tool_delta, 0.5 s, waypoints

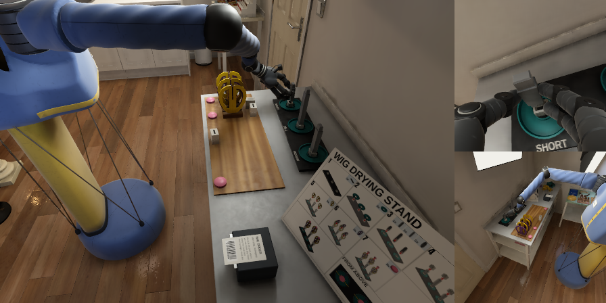R 297 645 1157, 79 60 14, -11 35 -93, 28, tips 0 -24 179, 15 21 180, -15 31 178. Base. Camera 1556, -2 68 74, 100 2 0

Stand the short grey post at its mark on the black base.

R499501500494497499485t500507498i500487496m500500500 B500500500
